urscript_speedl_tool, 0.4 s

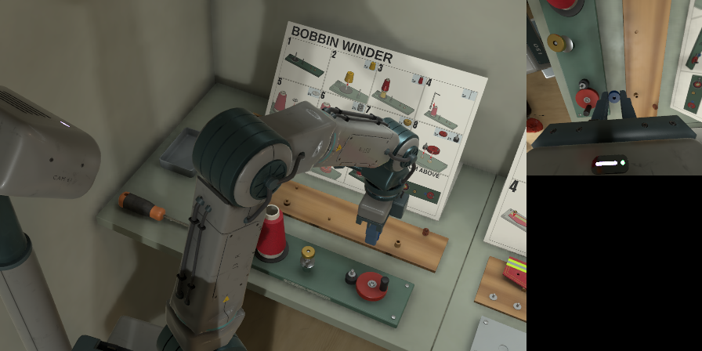R 211 959 787, 0 100 0, 46 -1 89, 20. Base. Camera 1046, 1 72 70, 100 -1 0

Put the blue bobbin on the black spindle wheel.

speedl(in_tool([0.025, -0.145, 0.029, 0.00, 0.00, 0.00]), a=5)
rq_move(232)
set_base([0.000, 0.000, 0.000])
